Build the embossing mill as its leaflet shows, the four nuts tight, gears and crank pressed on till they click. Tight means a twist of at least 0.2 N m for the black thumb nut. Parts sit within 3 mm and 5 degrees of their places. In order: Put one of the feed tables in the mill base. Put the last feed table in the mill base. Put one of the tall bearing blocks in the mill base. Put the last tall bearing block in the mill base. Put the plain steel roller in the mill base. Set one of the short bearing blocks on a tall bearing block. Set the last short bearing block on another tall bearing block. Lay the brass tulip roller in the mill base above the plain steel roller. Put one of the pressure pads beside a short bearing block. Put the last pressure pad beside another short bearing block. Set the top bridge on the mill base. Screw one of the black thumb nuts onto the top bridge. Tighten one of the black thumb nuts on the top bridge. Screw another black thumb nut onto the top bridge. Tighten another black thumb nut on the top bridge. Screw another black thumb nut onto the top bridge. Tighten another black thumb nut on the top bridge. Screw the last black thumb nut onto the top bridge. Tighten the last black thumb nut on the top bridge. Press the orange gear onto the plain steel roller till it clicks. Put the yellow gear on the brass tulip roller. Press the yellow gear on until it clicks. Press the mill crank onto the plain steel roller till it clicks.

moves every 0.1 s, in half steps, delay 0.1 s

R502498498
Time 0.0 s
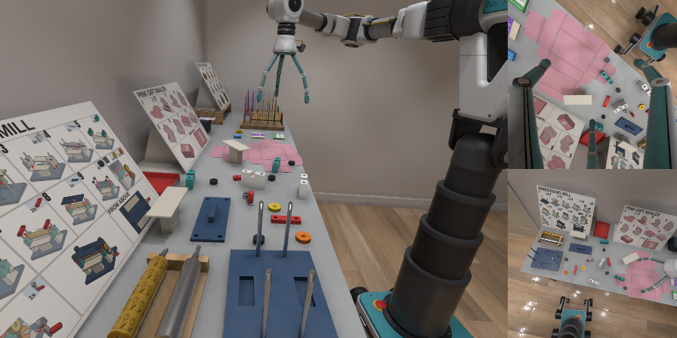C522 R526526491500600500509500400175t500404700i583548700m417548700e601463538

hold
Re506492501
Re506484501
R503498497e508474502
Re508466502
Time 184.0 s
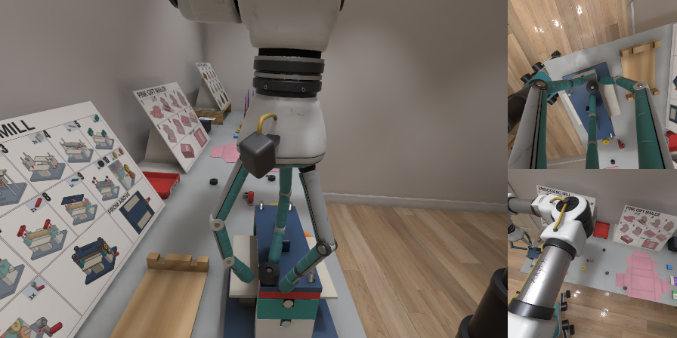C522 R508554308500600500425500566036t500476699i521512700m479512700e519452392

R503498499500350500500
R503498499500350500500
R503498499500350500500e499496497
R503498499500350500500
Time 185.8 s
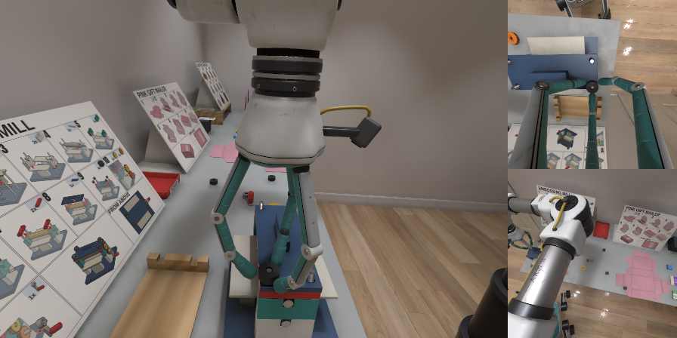C522 R508554308501600500451500413027t500479699i517510700m482510699e519451391

Rt500505500i495497500
Rt500506500i499500500m501500500
Rt500506498i492496497m506496498
Rt500514495i481489492m518490493
Rt500521491i471483486m528483487
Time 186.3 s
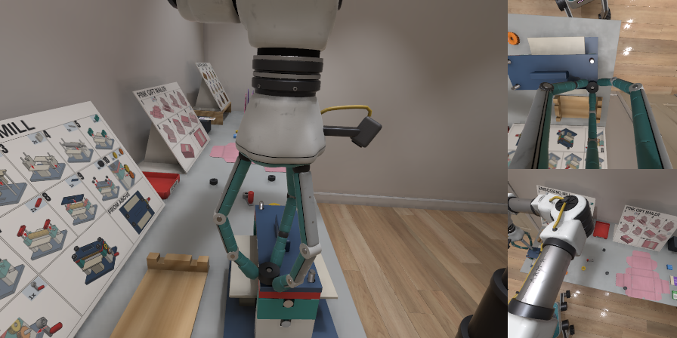C522 R509554308501600500451500413020t500484700i515509700m485509700e519451391

R501498498499506502500t500523490i468482484m530482485
R503498499499544502500t500519493i473485488m525485489
R501498498500586500500t500515495i477489491m521487491
R501498498500620500500t500518494i474489490m523485490e500500500
R501498498500636500500t500515495i476490491m520486491
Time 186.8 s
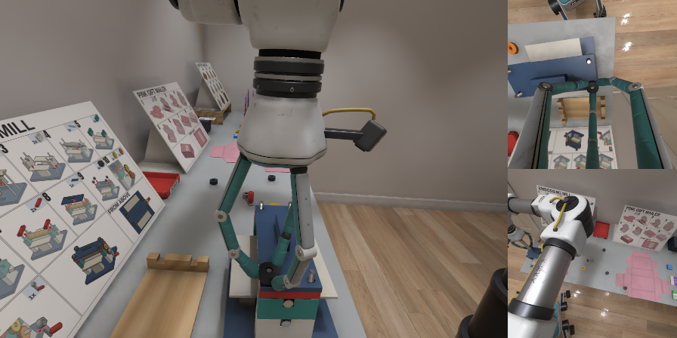C522 R509554308500600499436500423019t500485699i515506699m486509699e519451392

R503498499502642501500t500518494i473489490m523485490
R503498499500644500500t500520493i471487488m526483488
R503498499500646500500t500522492i468486486m529482486
R502498501500646500500t500515495i476491491m521487491e501504503
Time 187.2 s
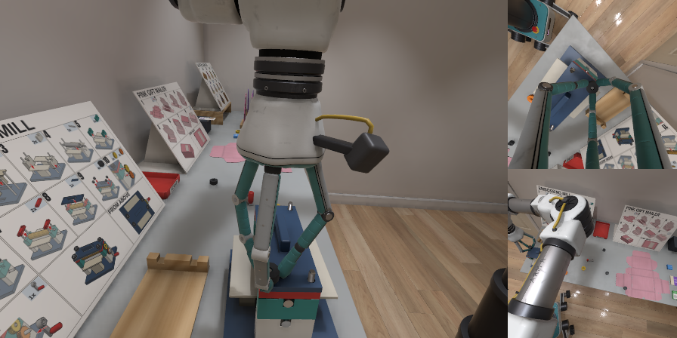C522 R509554308500600500401500486018t500485699i514507699m486509699e519451391

R502498501500646500500t500516494i475490490m522486490
R502498501500646500500t500515495i476491491m521487491
R503498499500646500500t500518494i473490489m524485489
R504498500500646500500t500515495i476491491m521487491e500502500
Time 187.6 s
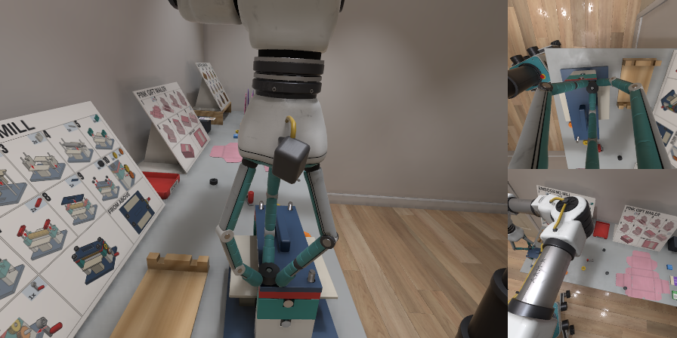C522 R508554308500600500421500561019t500485699i514507699m486508699e519452391

R504498500500644500500t500518494i473490489m524485489
R504498500500644500500t500520493i470488488m527484488
R504498500500644500500t500522492i468487486m530482486
R504498500500646500500
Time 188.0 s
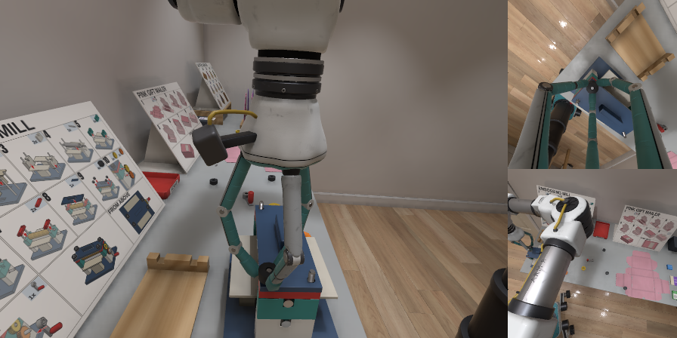C522 R508554308500600500487500599018t500485699i514507699m486508699e519452392

R504498500500646500500e501504503
R504498500500646500500m529482486
R505498498500646500500
R505498498500646500500
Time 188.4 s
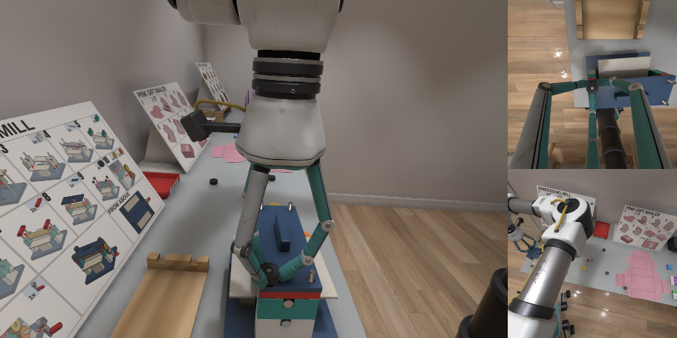C522 R508554308500600500561500579018t500485699i514507699m486509699e519453392

R505498498500646500500e501504503
R504498497500646500500i467489486m529481486
R504498497500646500500
R504498497500646500500
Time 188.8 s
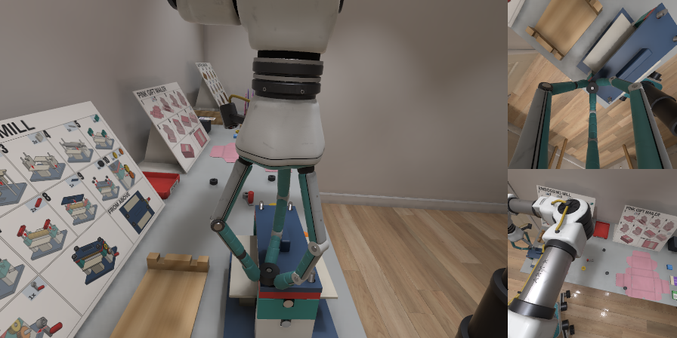C522 R508554308500600500599500512018t500485699i514506699m486509699e519454392

R504498497500646500500i466490486m528480486
R504498497500638500500e501506503
R503498499500602500500m525477486
R503496499500560500500
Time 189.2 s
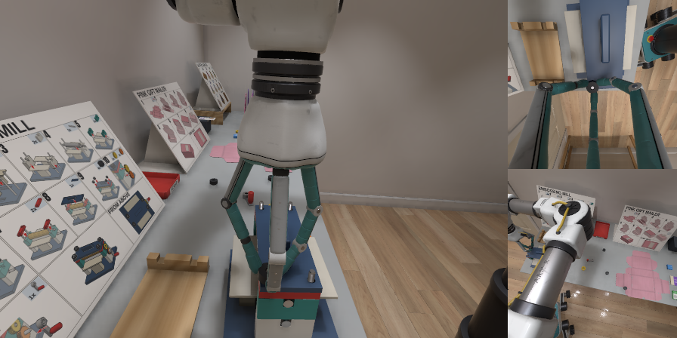C522 R508554308500600500579500439018t500485699i515507700m489511699e520455392

Ri464491485m523475486
hold
Ri464493485m522474487
hold
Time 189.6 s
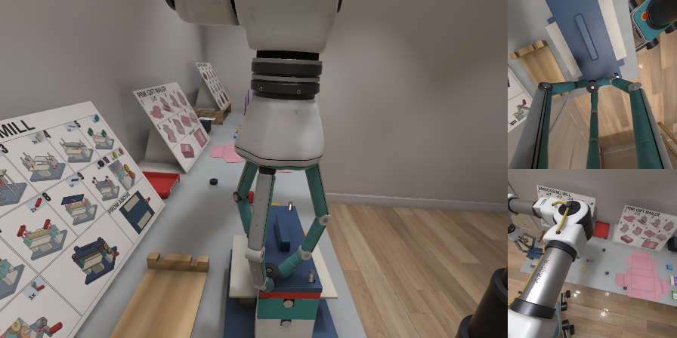C522 R508554308500600500561500421018t500485699i515506700m490511699e520455392

R504498500500508500500i463493485m521473486
R504498500500534500500
R504498500500558500500m521472486
R504498500500556500500
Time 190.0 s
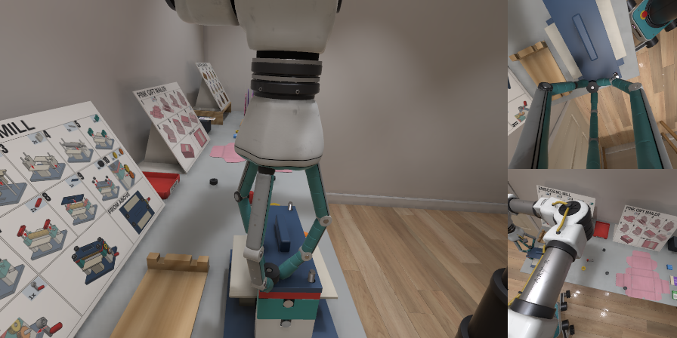C522 R508554308500600500558500418018t500485699i514507700m489511699e520455392

Rm520471486
hold
hold
Rt501522492m519469486
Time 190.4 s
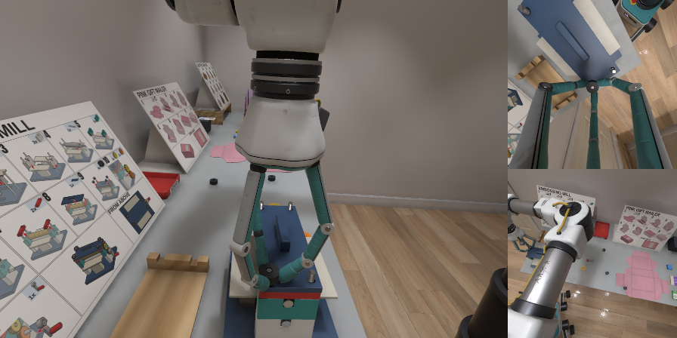C522 R508554308500600500538500407018t500485699i514508700m489511699e520455392

hold
Rt501517494i474491490m519482490
Rt500506498i490498497m505492497
Rt500499500i500501500m499500500
Rt500499500i501501500m498500500
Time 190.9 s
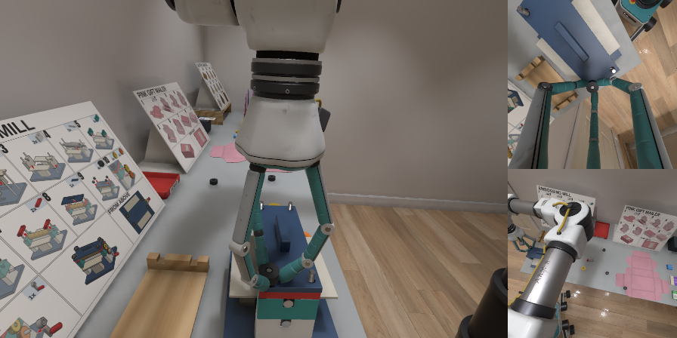C522 R508554308500600500537500407020t500484699i515507700m489512699e520455392

Rt500498500i501502500m498500500
Rt500498500i502502500m498500500
Rt500495500i505503500m495501500
Rt500493500i506504500m491501500
R501496498t500495500m493500500
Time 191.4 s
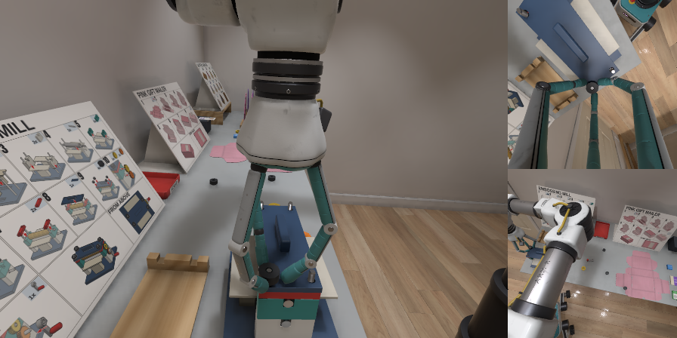C522 R509554308501600500536500407027t500480699i518510700m485513699e520455392

hold
R501492498
R502472501499498502500
R499452511499492502500
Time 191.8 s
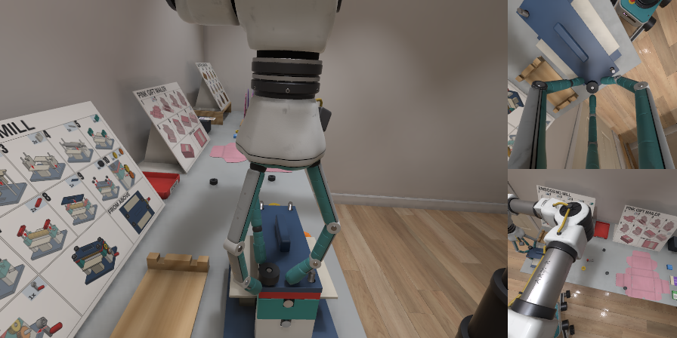C522 R508554308501600500536500407038t500475699i522513700m478513699e520455392

R492444539499476502500
R482452570500456500500
R474468602502436501500e518474592
R467482623502424501500m500499500e528480608
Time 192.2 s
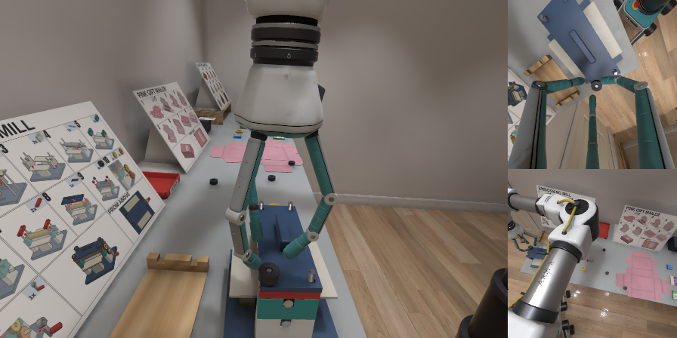C522 R507547313500600499546500411038t500475699i522513700m478513699e520452398

R464492633500418500500e535486615
R464496637501414498500e542488616
R463498639501412498500
R463498639502412501500
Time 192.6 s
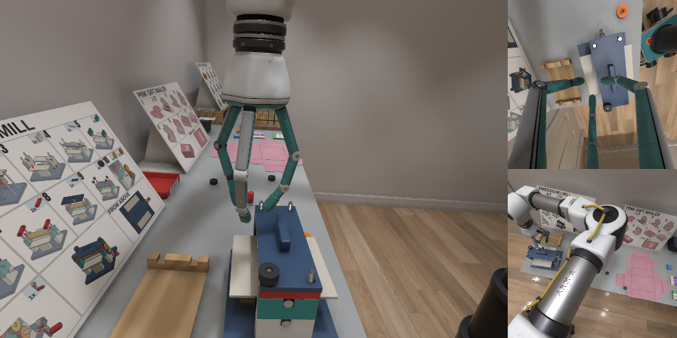C522 R501545333500600499578500438038t500475699i522513700m478513699e525448416

R463498639502412501500
R463496639502412501500
R463496639502412501500
R463498639500412500500
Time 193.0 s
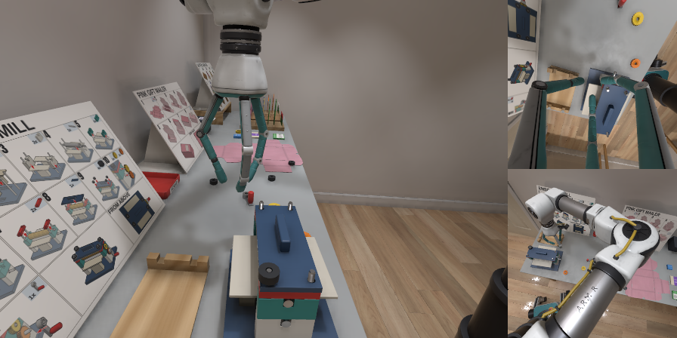C522 R495545355500600500598500481038t500475699i522513700m478512699e534448432

R463498639500412500500
R461498638500412500500e557494567
R461496638502410501500
R461496638501410503500
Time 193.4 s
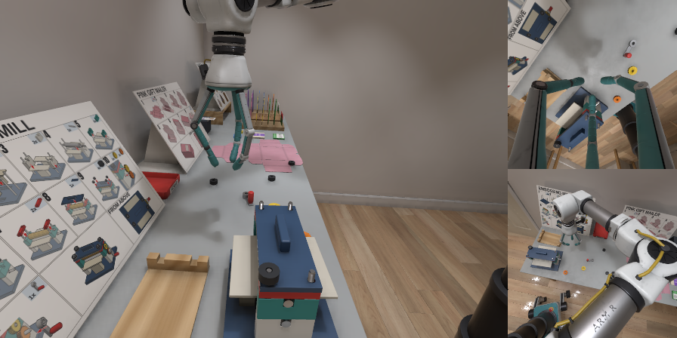C522 R489545377501600499596500528038t500475699i522513700m478512699e543448444

R463498639502410501500
R465498640502412501500
R463498639500412500500
R463498639500412500500
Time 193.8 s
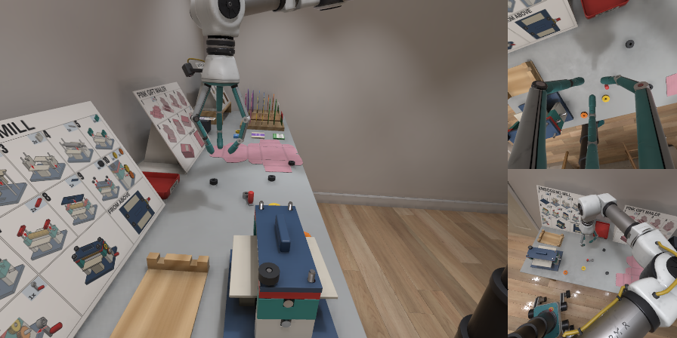C522 R483545400500600500572500569038t500475699i522513700m478512699e551447452

R463504639499412502500
R464518633501416503500
R470550614501428503500
R477582588502442501500
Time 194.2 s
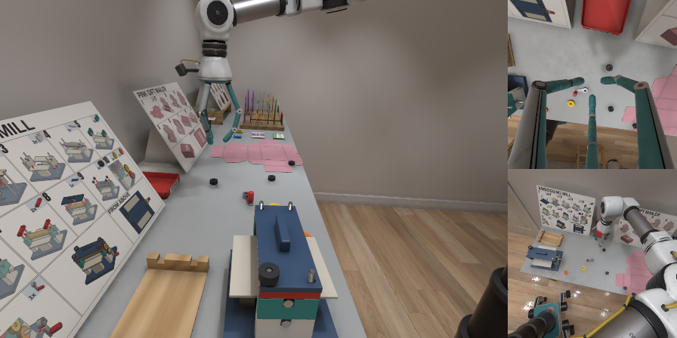C522 R477546422501600499533500594038t500475699i522513700m478512699e555448456

R486612556502462501500e475530475
R494626528
R500616512
R503594504
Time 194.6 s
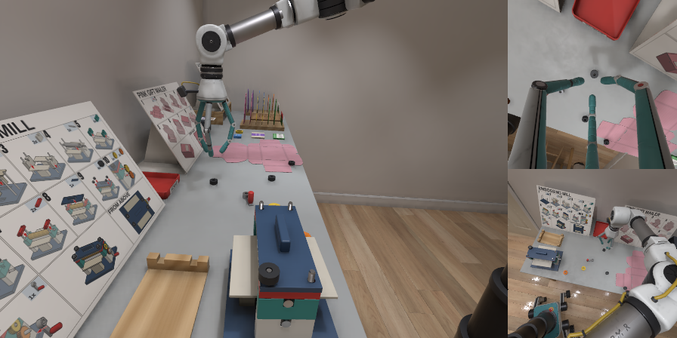C522 R473562433501600500508500600038t500475699i522513700m478512699e553452453

R504560500
hold
hold
hold
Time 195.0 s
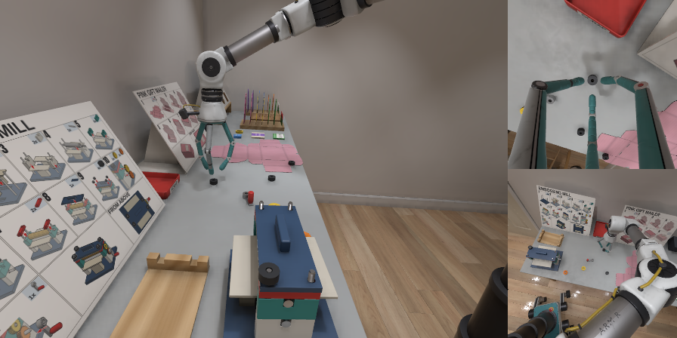C522 R473574434501600500507500600038t500475699i522513700m478512699e550457450

hold
hold
R504520500
R504542500
R504554500
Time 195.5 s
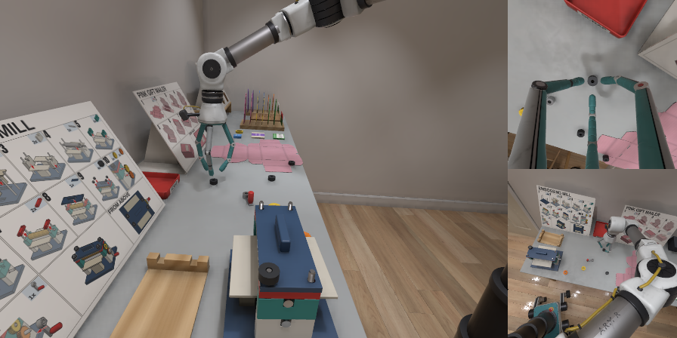C522 R473575434500600500507500600038t500475699i522513700m478512699e550457450

R503550499
R503534499
hold
hold
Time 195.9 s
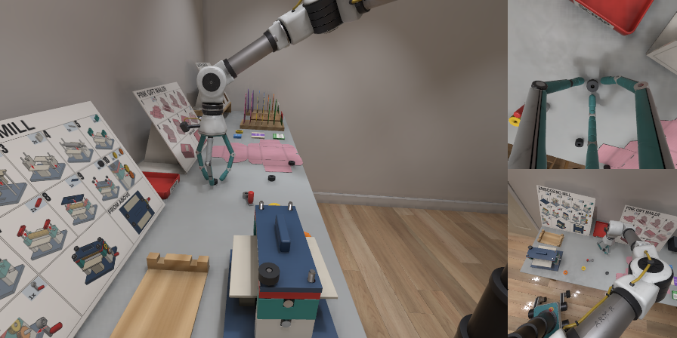C522 R473584434500600500507500600038t500475699i522513700m478512699e548461447

hold
hold
R504496497
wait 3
R504494497
hold
hold
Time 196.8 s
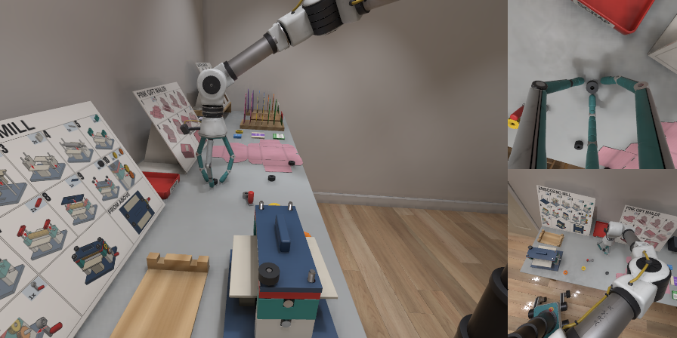C522 R473585434500600500507500600038t500475699i522513700m478512699e548462447

hold
Rt500502500i497498499m502499500
Rt500504500i495497499m504498500
Rt500504500i495497500
Rt500504500m504498500
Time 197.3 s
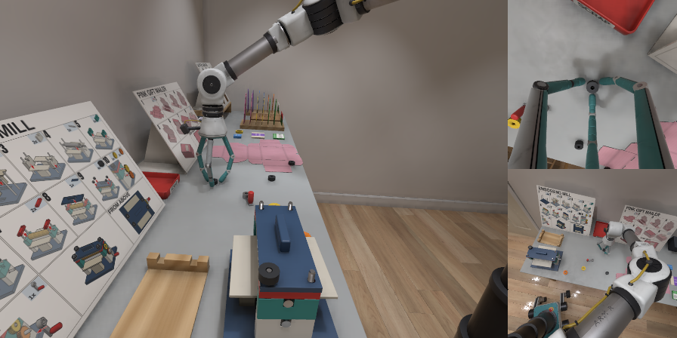C522 R473584434500600500507500600031t500478699i519511699m481511699e548462447

Rt500504500i497498500m504498500
Rt500504500i496497500m504498500
Rt500504500i496497500m504498500
Rt500501500i499500500m501499500
Rt500505498i493496497m507496497
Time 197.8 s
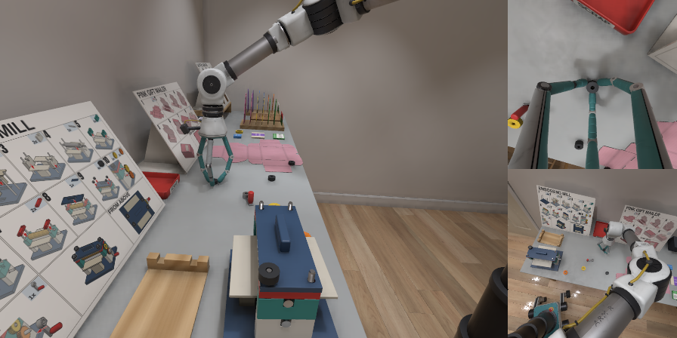C522 R473584434500600500507500600022t500482700i515509700m485509700e548462447

Rt500510496i486492494m513492494
Rt500513495i482490493m517490493
Rt500512496
hold
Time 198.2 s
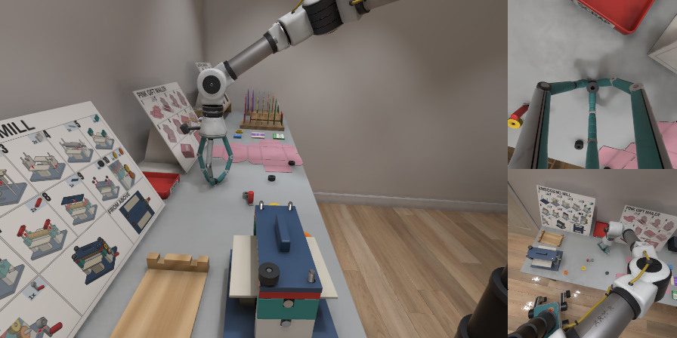C522 R473584434500600500507500600019t500484698i514508699m486508699e548462447

Rt500509497i486492494m514492495
Rt500507499i489493496m511494497
hold
Rt500507498m511494496
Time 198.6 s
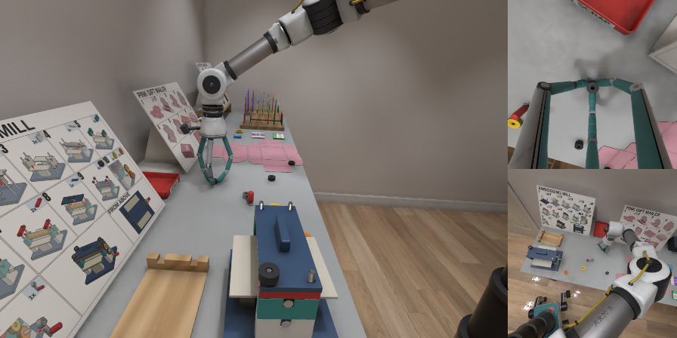C522 R473584434500600500507500600020t500483699i514508699m486508699e548462447

R504492497
R504470497
R503442499
R503406499
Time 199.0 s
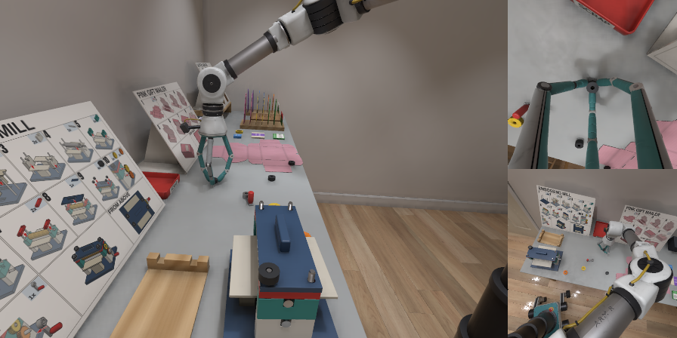C522 R473583434500600500507500600020t500483699i514508699m486508699e548461447

R504378500
R506362497500498500500
R507356490500494500500t500508498i488494496
R514364471500482500500t500510497i486493495m513493495
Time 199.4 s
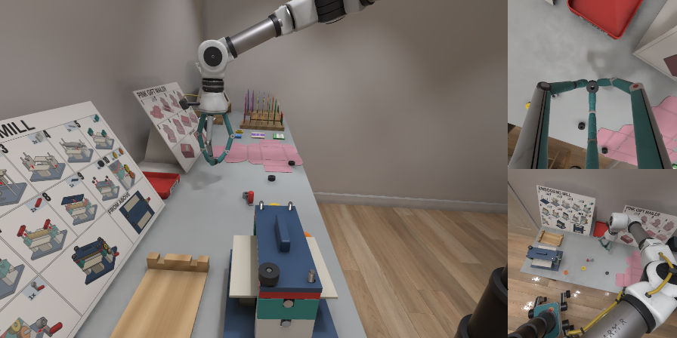C522 R473565434499600500506500600020t500483699i514508699m486508699e552454453

R525378445501466498500t500511496i484492494m515492494
R537410415501446498500t500512496i483492494m516491494
R546440391501432498500i483491494e499482502
R552470376501422498500t500511497m517491494
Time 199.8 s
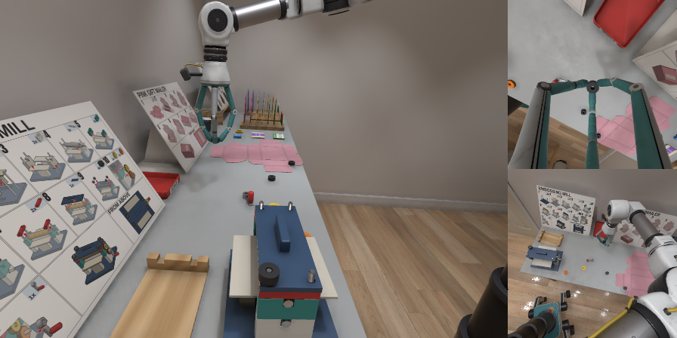C522 R477547425499600500487500599019t500484698i514509699m486508699e557448457

R554484368501416498500t500506498i489493496m512495496
R557492365501414498500
R557494365500414500500t500507498
R558496363498414499500m511494496
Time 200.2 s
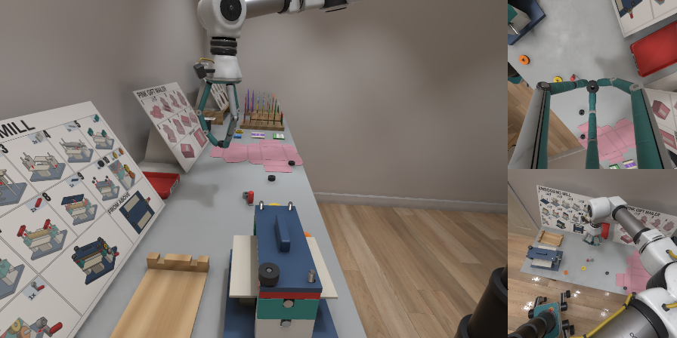C522 R485545404500600501445499583020t500483698i515508699m486508699e555447455

R557498365498414499500e460498465
R557498362498414499500
R556496364500414500500
R556496364500414500500
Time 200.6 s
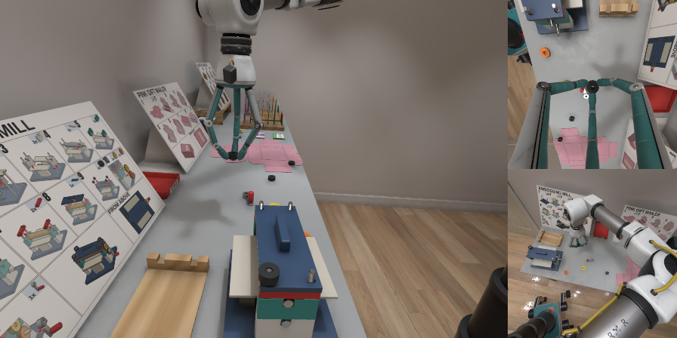C522 R493545383500600500413500549020t500483698i515508699m486508699e548447450

R557496365500414500500
R557496365498416499500
R558496363498416499500e444504424
R556496364498414499500e442502414
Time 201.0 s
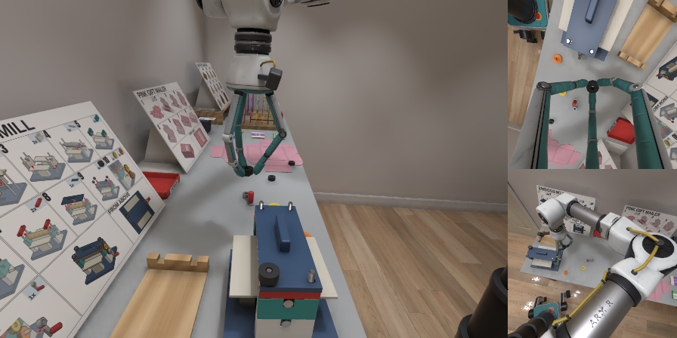C522 R501545362500600500400500505020t500483698i515508699m486508699e539447440

R556498364500414500500e443502408
R556498364500414500500e445504400
R557498365500414500500e449502397
R557496365500414500500
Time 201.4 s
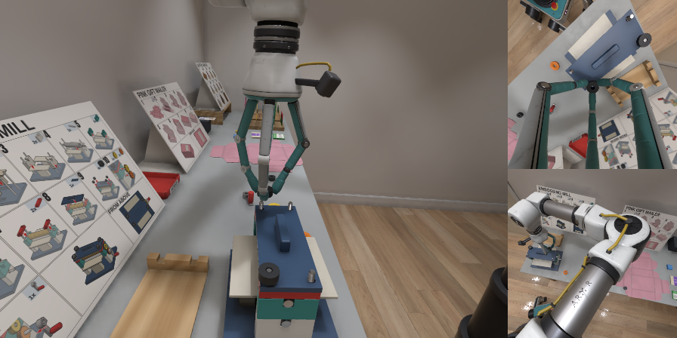C522 R509545340500600500409500459020t500484698i515508699m486508699e530447425

R557496365498416499500
R556496369498418499500
R553500378498422499500i487494495
R543510405499438502500
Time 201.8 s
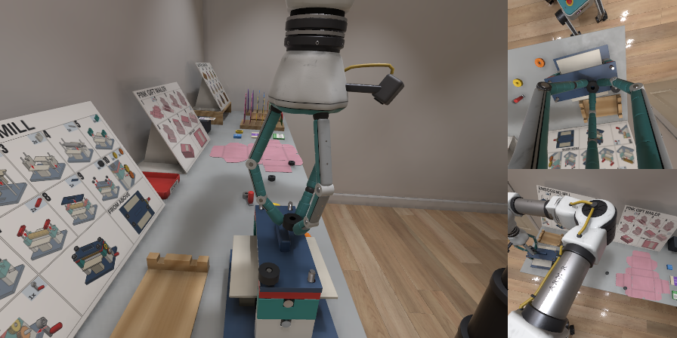C522 R517544319501600500437500423020t500484698i515508699m486508699e522448407

R529522434499458502500
R517520464
hold
R506504494
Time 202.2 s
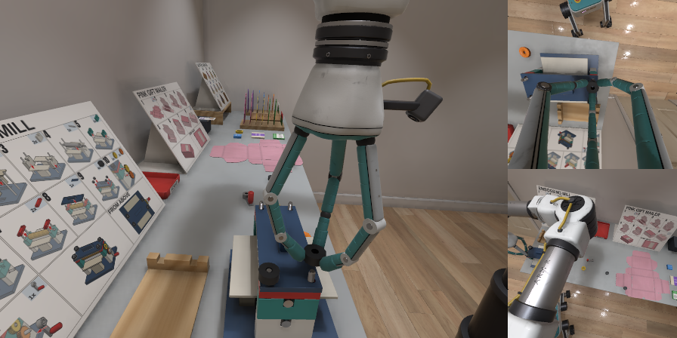C522 R521547309500600500456500410020t500484698i514508699m486508699e520450395

R504500497500498500500
Ri488494496m512495496
hold
hold
